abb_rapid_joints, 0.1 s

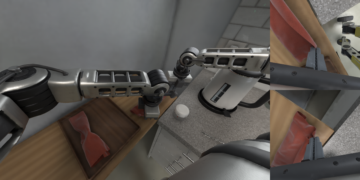R joints 97 77 -110 110 -93 70 -125, 400 -355 50, 9 7 -99, -36 -93 -10, 1. L joints 86 -18 -100 82 -99 82 -10, 320 -170 47, 12 1 -99, -93 36 -11, 2. Torso joints 479. Base. Head -22 45. Camera 115 -31 445, 66 -27 -71, -37 -93 0
T_ROB_R: MoveAbsJ [96.5,76.9,-110.3,110.3,-93.0,69.7,-125.3], vmax, fine, tool0;
T_ROB_R: g_MoveTo 1.4;
T_ROB_L: MoveAbsJ [86.2,-17.8,-99.8,81.9,-99.0,82.5,-10.2], vmax, fine, tool0;
T_ROB_L: g_MoveTo 1.9;
Set_torso [479.0];
Set_base [0.0,0.0,0.0];
Set_head [-22.0,45.0];

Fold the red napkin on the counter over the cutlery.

T_ROB_R: MoveAbsJ [96.1,77.0,-110.4,110.2,-93.3,69.2,-125.4], vmax, fine, tool0;
T_ROB_R: g_MoveTo 0.0;
T_ROB_L: MoveAbsJ [85.9,-17.9,-100.0,81.6,-98.9,82.4,-10.3], vmax, fine, tool0;
T_ROB_L: g_MoveTo 2.9;
Set_base [0.1,0.0,0.0];
